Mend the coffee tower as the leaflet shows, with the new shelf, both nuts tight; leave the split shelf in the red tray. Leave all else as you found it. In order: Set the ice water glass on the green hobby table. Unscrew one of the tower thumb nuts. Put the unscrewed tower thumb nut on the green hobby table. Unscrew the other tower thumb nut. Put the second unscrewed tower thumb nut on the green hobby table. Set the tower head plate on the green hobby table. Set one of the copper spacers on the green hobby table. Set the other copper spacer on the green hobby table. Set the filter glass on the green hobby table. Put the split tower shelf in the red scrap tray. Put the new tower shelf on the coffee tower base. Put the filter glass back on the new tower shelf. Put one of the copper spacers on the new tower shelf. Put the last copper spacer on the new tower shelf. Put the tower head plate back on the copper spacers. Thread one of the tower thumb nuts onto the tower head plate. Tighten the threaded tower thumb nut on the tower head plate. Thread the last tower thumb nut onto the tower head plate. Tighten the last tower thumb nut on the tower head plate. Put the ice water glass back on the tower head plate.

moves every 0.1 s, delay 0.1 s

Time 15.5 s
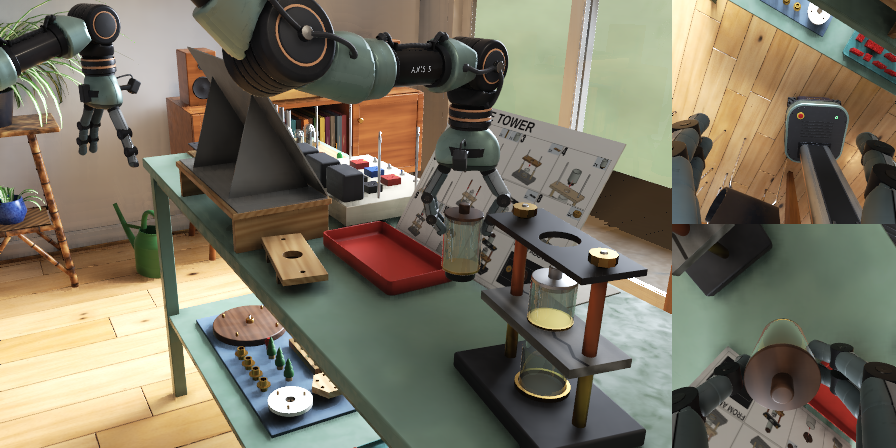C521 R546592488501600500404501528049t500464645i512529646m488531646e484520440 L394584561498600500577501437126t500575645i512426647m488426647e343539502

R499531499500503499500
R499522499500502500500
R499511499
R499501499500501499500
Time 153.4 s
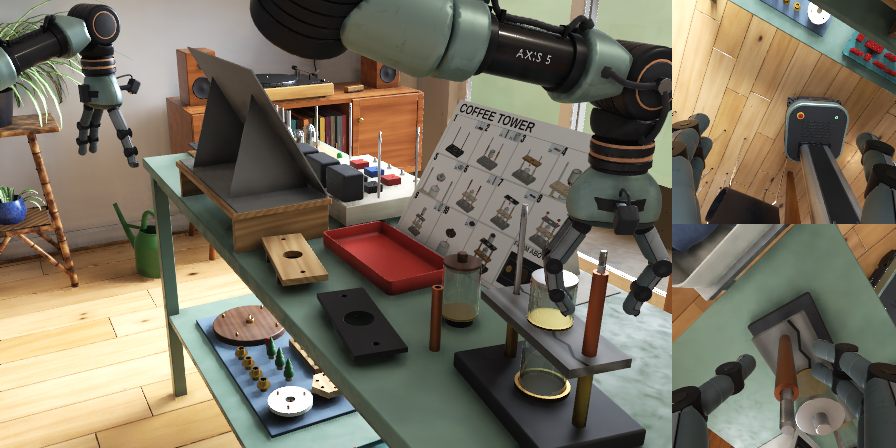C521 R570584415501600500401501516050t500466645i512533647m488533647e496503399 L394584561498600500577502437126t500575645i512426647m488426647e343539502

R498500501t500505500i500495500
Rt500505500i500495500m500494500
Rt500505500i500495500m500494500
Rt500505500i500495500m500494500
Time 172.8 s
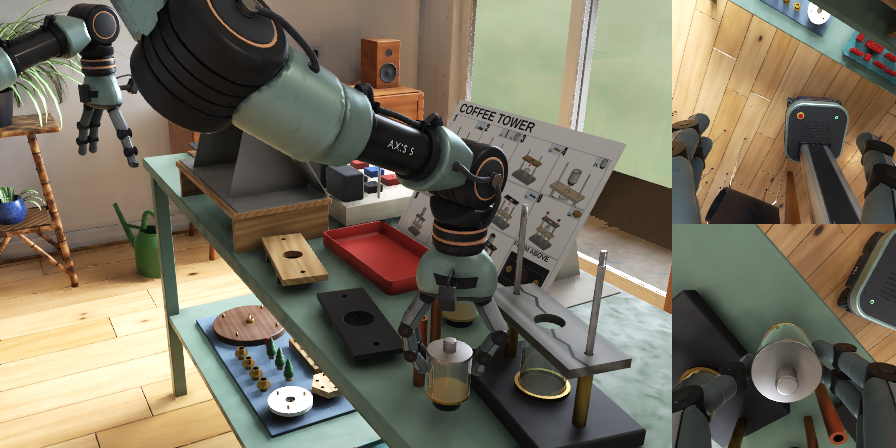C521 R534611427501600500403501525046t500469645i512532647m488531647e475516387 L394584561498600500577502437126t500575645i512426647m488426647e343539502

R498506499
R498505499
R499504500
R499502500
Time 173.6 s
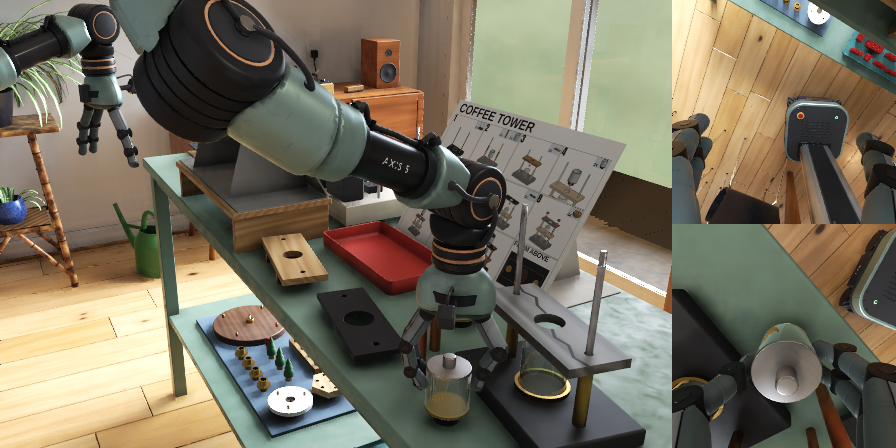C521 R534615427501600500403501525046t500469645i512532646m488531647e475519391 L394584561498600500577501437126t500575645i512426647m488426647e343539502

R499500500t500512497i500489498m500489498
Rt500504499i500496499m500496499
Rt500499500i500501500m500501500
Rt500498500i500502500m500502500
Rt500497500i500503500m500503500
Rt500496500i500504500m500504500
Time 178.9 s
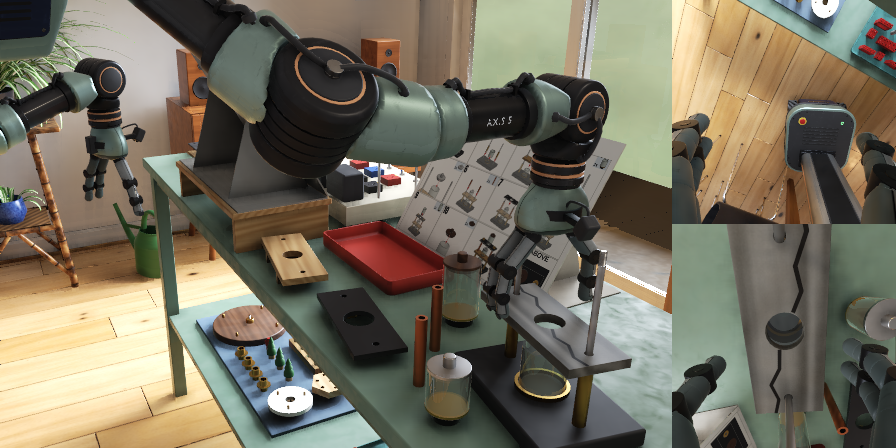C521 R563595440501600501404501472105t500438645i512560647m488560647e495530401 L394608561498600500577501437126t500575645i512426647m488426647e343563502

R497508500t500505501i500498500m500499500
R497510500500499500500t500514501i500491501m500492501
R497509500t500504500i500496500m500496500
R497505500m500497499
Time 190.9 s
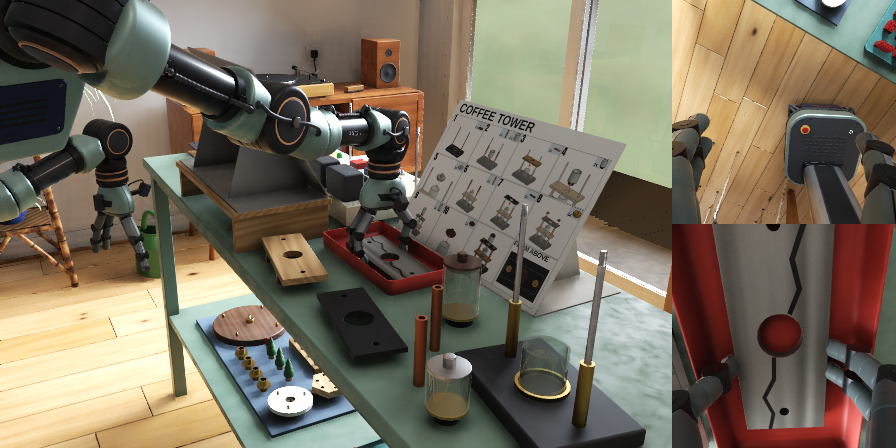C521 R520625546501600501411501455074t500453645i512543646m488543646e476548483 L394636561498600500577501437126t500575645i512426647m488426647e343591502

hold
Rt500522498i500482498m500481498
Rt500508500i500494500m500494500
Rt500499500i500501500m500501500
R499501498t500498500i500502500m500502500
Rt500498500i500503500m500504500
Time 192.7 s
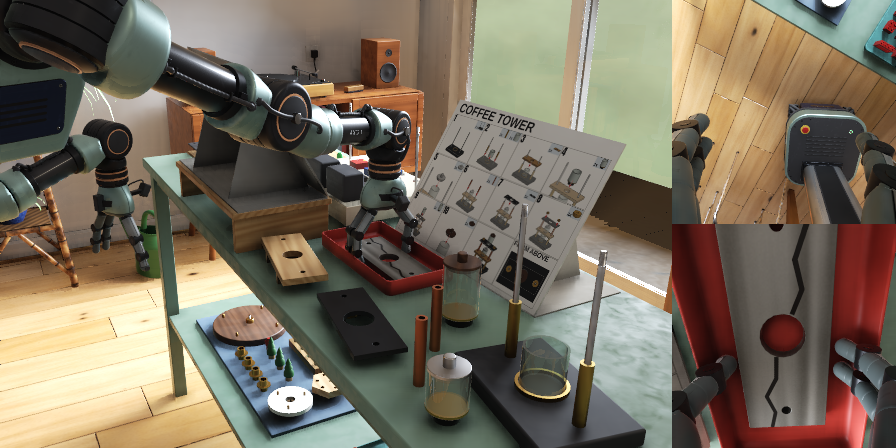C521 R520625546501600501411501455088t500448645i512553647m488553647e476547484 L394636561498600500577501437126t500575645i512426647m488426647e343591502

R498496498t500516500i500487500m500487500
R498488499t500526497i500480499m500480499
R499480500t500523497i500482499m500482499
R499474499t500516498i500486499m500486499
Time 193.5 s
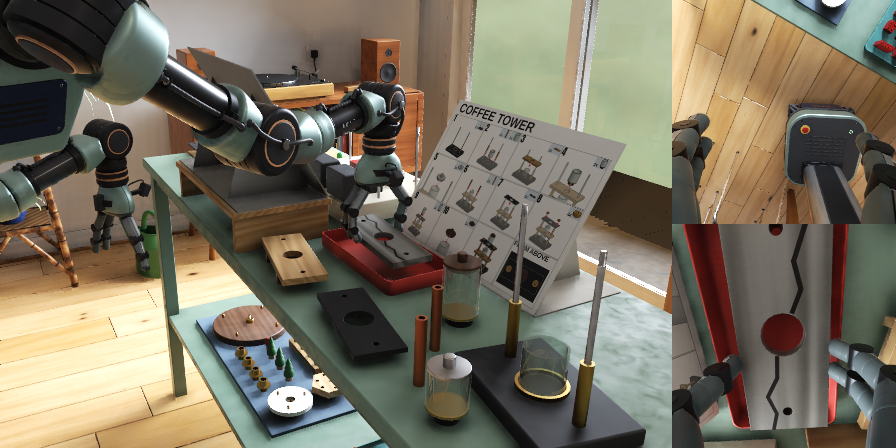C521 R516614546501600501410501456076t500454646i512547647m488547647e472555481 L394636561498600500577501437126t500575645i512426647m488426647e343591502

R458493494500506500500t500503500i500499500m500499500
R458497495499505500500t500501500i500501500m500499500
R460500496499505500500t500496500i500504500m500503500
R467503496500504500500t500486500i500513500m500512500
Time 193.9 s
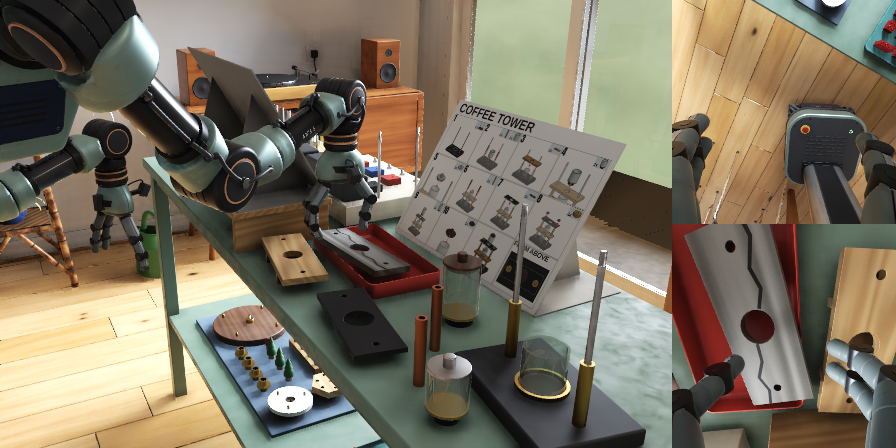C521 R498612543501600501407502463075t500455646i512547647m488547647e458567478 L394636561498600500577501437126t500575645i512426647m488426647e343591502

R483502497t500486500m500512500
hold
hold
Rt500498500
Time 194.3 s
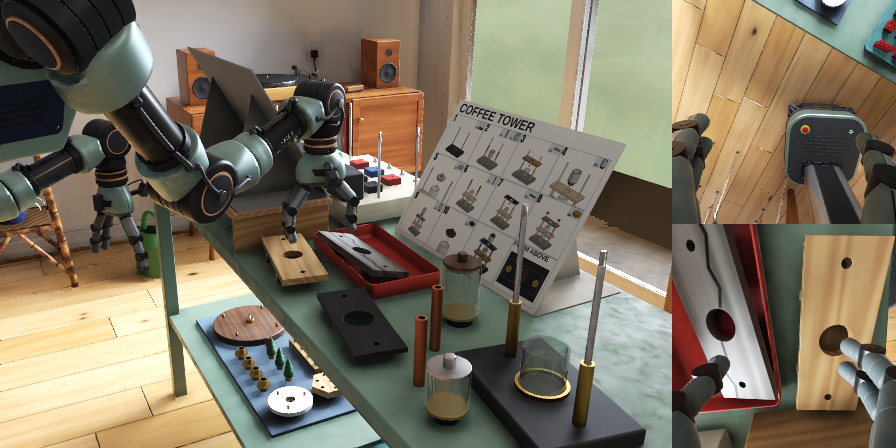C521 R492613542502600501406502466101t500441646i512559647m488558647e450570477 L394636561498600500577501437126t500575645i512426647m488426647e343591502

hold
hold
hold
hold
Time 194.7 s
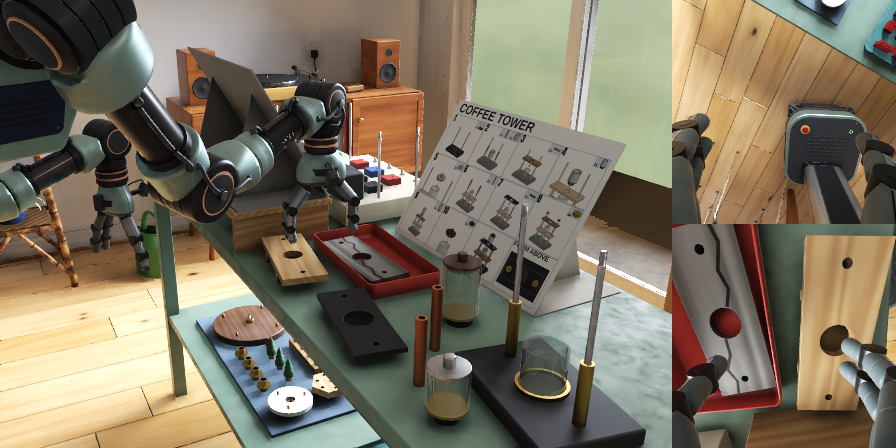C521 R492613543501600501406502466103t500440646i512559647m488559647e450570477 L394636561498600500577501437126t500575645i512426647m488426647e343591502

hold
R502499498 B500502500
R503499496 B500504500
R504499495 B500506500
R505499494 B500508500
R507499493 B500510500
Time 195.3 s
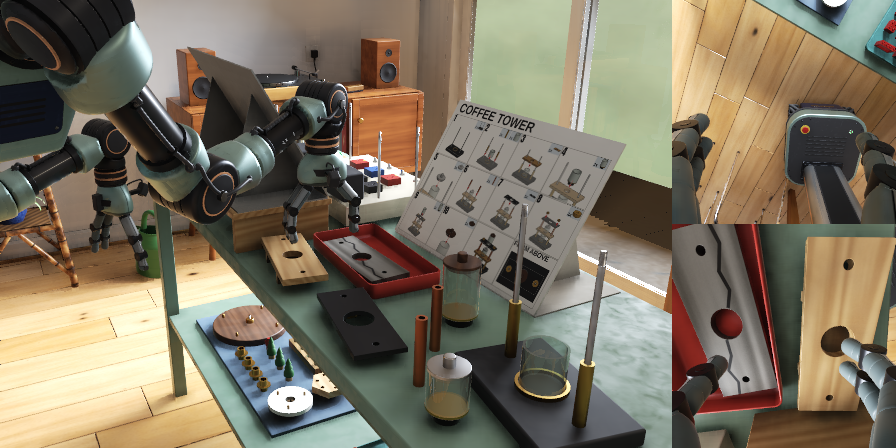C521 R493613542501600501406502466103t500440646i512559647m488559647e450571477 L393636562498600500577501437126t500575645i512426647m488426647e342591503

R508499492 B500512500
R509499491 B500513500
R510499490 B500514500
R511499489 B500515500
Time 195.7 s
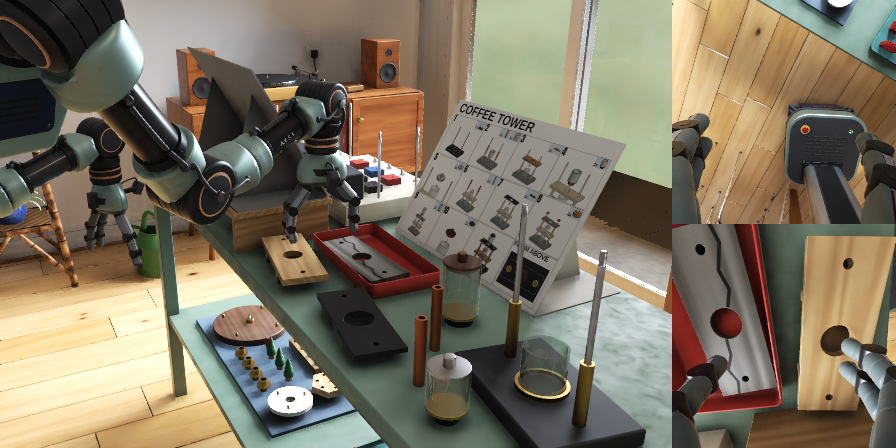C521 R492613542501600501406502466103t500440646i512559647m488559647e449571478 L389636565498600500577501437126t500575645i512426647m488426647e338591506

R511499489 B500516500
R512499489 B500516500
R512499489 B500516500
R512499489 B500517500
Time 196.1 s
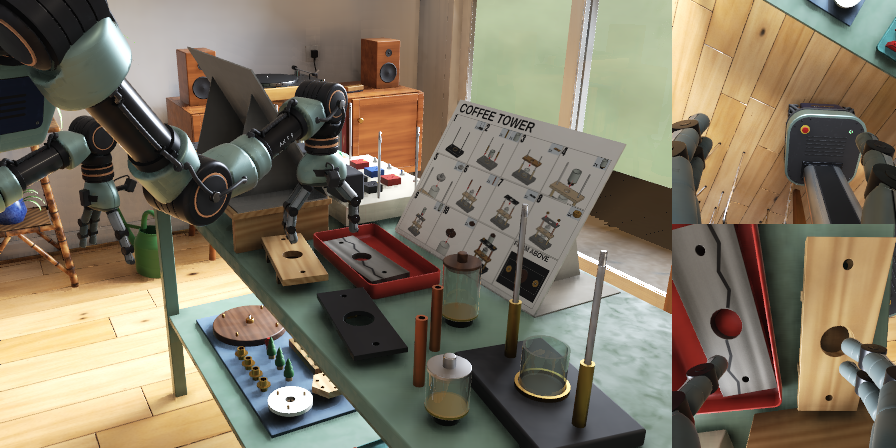C521 R492613542501600501406502466103t500440646i512559647m488559647e448572479 L384636569498600500577501437126t500575645i512426647m488426647e333591510

R512499489 B500517500
R511499490 B500515500
R510498490 B500514500
R510499490 B500513500
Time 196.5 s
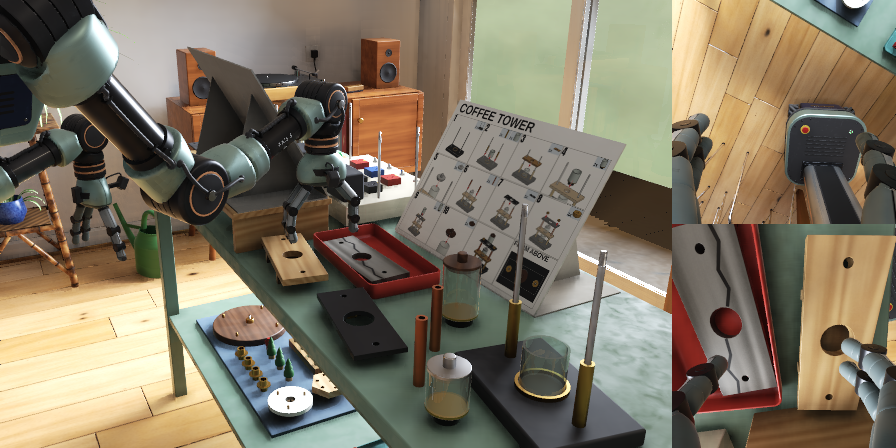C521 R492613543501600501406502466103t500440646i512559647m488559647e446573481 L378636574498600500577501437126t500575645i512426647m488426647e328591514

R509499491 B500512500
R507499493 B500509501
R505499494 B500508501
R504499495 B500506500
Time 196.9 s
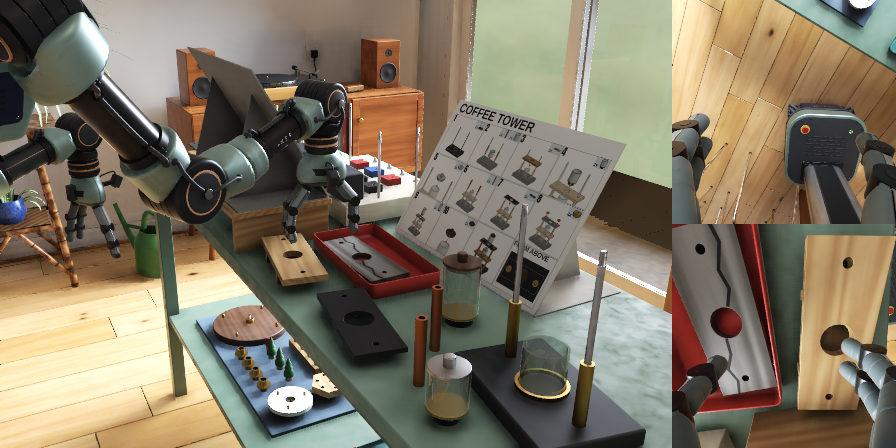C521 R492613543501600501406502466103t500440646i512559647m488559647e445573481 L374636577498600500578501437126t500575645i512426647m488426647e324591517

B500504499
R501499498
hold
hold
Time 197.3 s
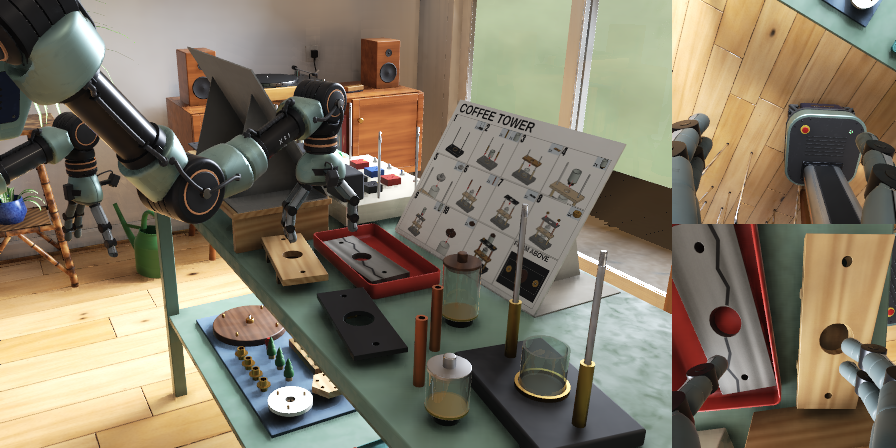C521 R492613543501600501406502466103t500440646i512559647m488559647e445573482 L373636578498600500577501437126t500575645i512426647m488426647e323591519

hold
hold
R493499499500501500500t500502500i500499500m500499500
R486500498t500506500i500497500m500498500
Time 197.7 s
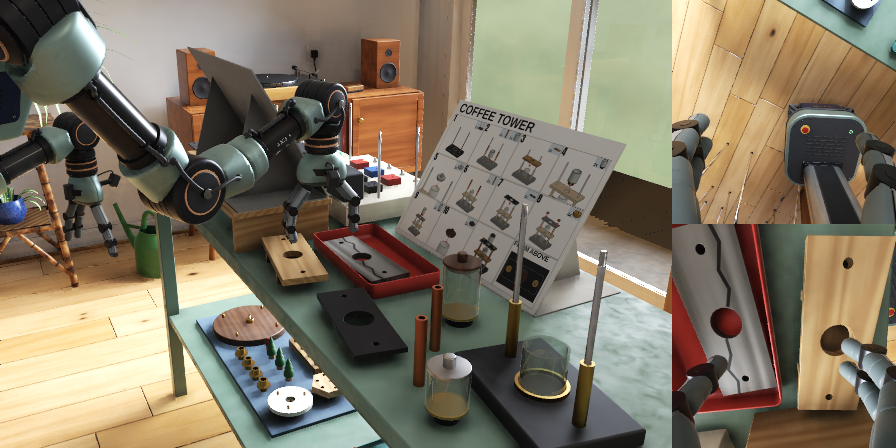C521 R492613543501600501406502466103t500440646i512559647m488559647e445573482 L373636578498600500577501437126t500575645i512426647m488426647e323591519

R478501497500502500500t500501500i500499500m500499500
R474501497500503500500t500505500i500497500m500497500
R471501497500503500500t500498500i500501500m500500499
R473501497500503500500m500501500
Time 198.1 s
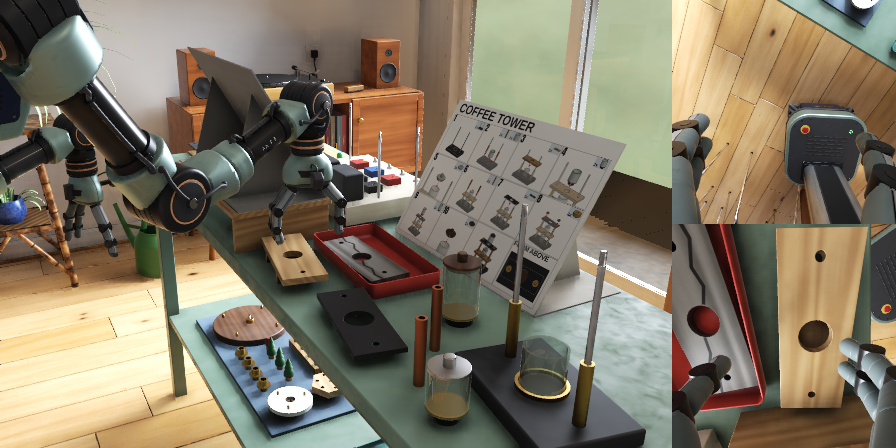C521 R485613542501600501405502469098t500443646i512557647m488558647e438577481 L373636578498600500577501437126t500575645i512426647m488426647e323591519

R483503498
R493507499m500501500
R499509500
R500509500
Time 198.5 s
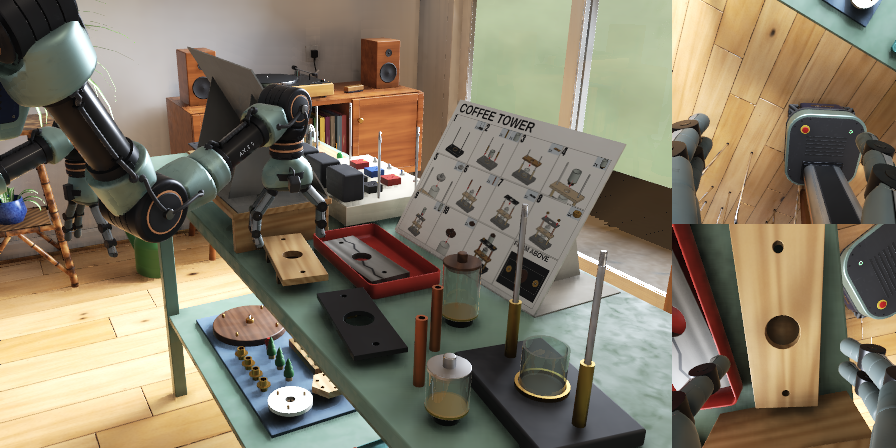C521 R477615541502600501404502471100t500442646i512558647m488559647e431579480 L373636578498600500577501437126t500575645i512426647m488426647e323591519

R501506500
R500504499
R500501499
hold
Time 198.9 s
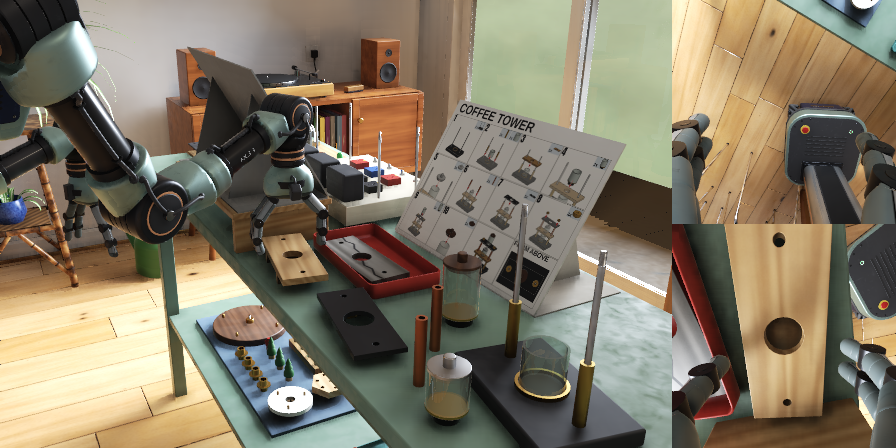C521 R478618541501600501404502471100t500441646i512558647m488558647e431579480 L373636578498600500577501437126t500575645i512426647m488426647e323591519

hold
R499501500t500501500m500499500
R498503500t500511501i500492501m500492501
R498506499t500503500i500498500m500497500
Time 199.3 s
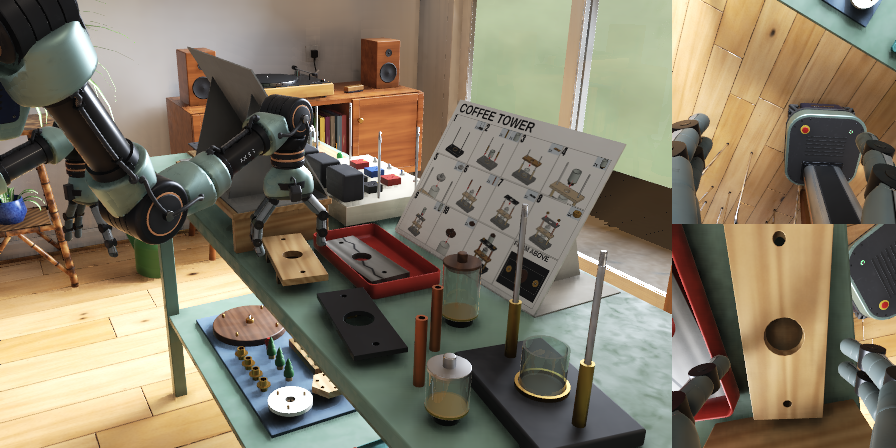C521 R477619541501600501404502471099t500442646i512558647m488558647e431579479 L373636578498600500577501437126t500575645i512426647m488426647e323591519

R499507499t500509500i500493500m500493500
R500506499t500522498i500483500m500482500
R499505499t500501500i500498500m500497500
Rt500490499i500505499m500506499
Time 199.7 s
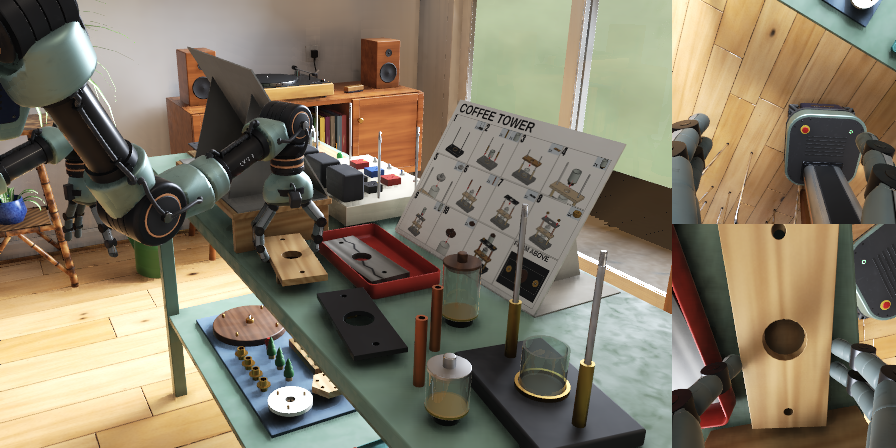C521 R477622541501600501404502471076t500455646i512548647m488548647e431580479 L373636578498600500577501437126t500575645i512426647m488426647e323591519

Rt500487499i500507499m500508499
Rt500492499m500506499
Rt500506500i500496500m500495500
Rt500510500i500495500m500494500
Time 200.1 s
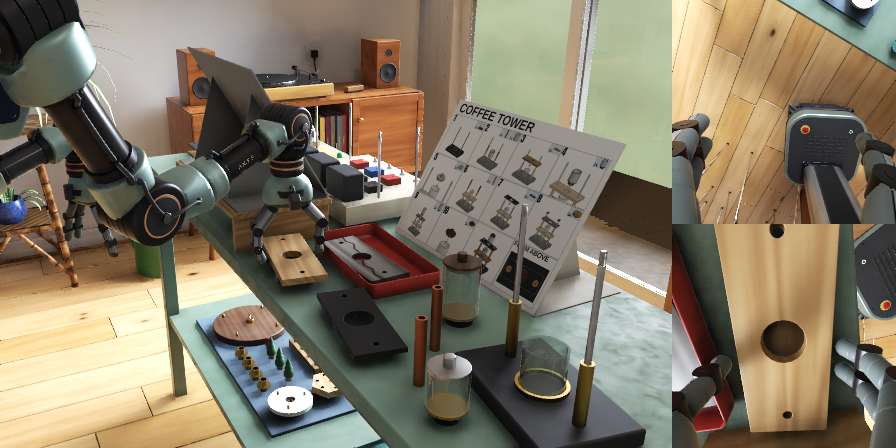C521 R477623541501600501404502471094t500443645i512554647m488555646e431580479 L373636578498600500577501437126t500575645i512426647m488426647e323591519

Ri500495500m500494500
Rt500503500i500495500m500494500
Rt500499500i500495500m500494500
Rt500499500i500495500m500499500
Rt500496500i500495500
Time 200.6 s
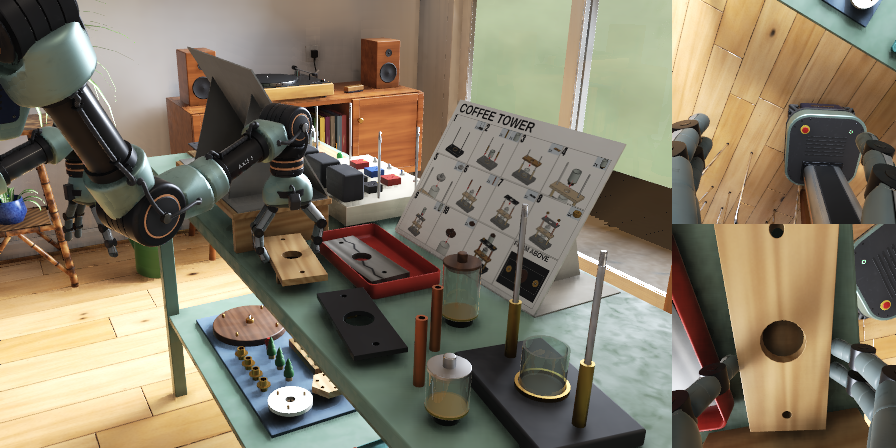C521 R477622541501600501404502471079t500451645i512547647m488547646e431580479 L373636578498600500577501437126t500575645i512426647m488426647e323591519

Rt500506500m500494500
Rt500523498i500484499m500482499
Rt500538493i500473496m500471496
R500499499t500541490i500468494m500469494
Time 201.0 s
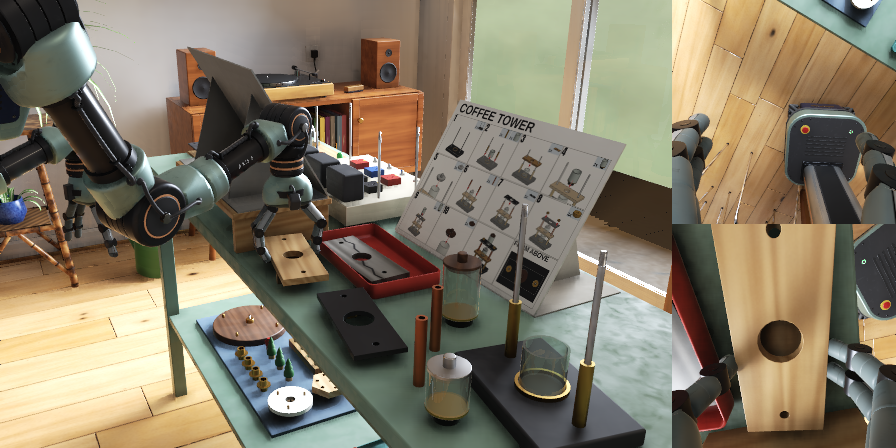C521 R477622541501600501404502471076t500452646i512544647m488544646e430580479 L373636578498600500577501437126t500575645i512426647m488426647e323591519

Rt500542489i500466493m500466493
R499497499
R499495499
R499492499
R500490497
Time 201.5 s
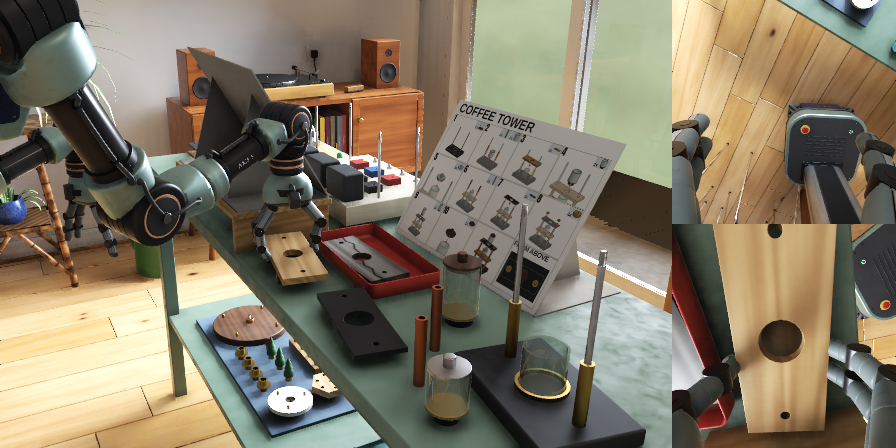C521 R477622541501600501404502471073t500453645i512544647m488544646e431580479 L373636578498600500577501437126t500575645i512426647m488426647e323591519

R501487492
R503484486
R504482480
R506484478
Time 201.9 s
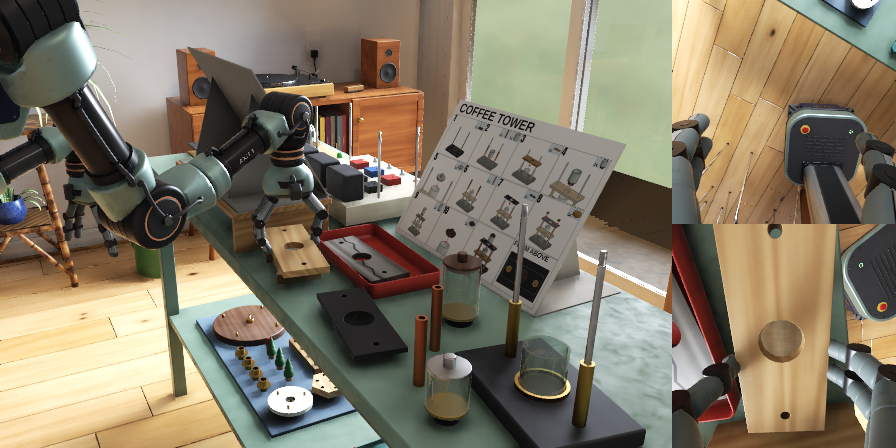C521 R478616537501600501404502471073t500453645i512544647m488544646e431580477 L373636578498600500577501437126t500575645i512426647m488426647e323591519

R504490485
hold
hold
hold
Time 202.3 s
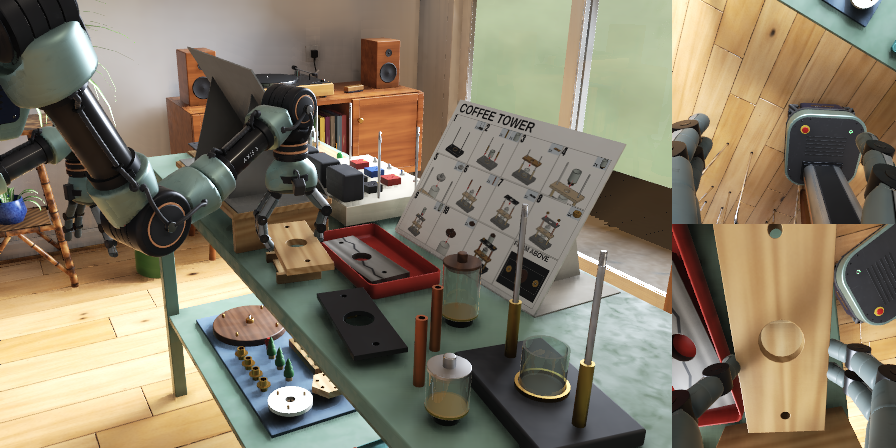C521 R480613532501600501404502471073t500453645i512544647m488544646e433582474 L373636578498600500577501437126t500575645i512426647m488426647e323591519

hold
hold
R500498499
R500495499e501496501 L499495499e501496501
R499488500e501489501 L499489499e501490501
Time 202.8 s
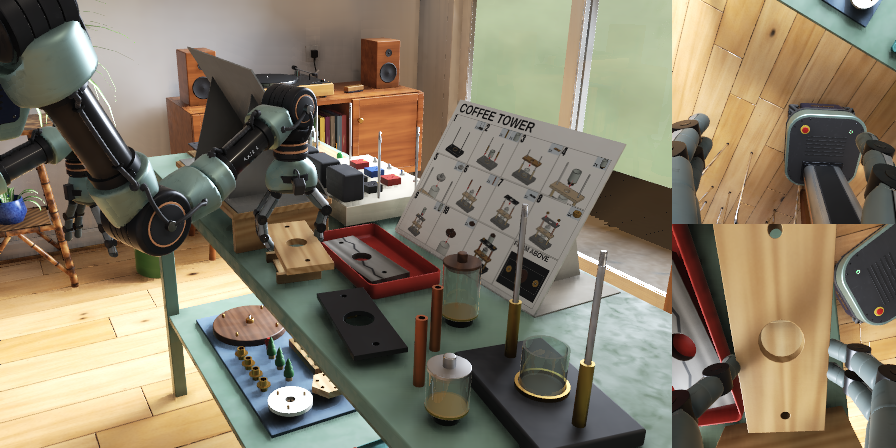C521 R480613533501600501404502471073t500453645i512544647m488544646e433582474 L373636578498600500577501437126t500575645i512426647m488426647e323591519

R499481500e500482501 L500482499e501483501
R499475499e501478501 L499477499e501479501
R499472499e502477501 L499472499e501478502
R500473499e502478501 L499473500e501479502
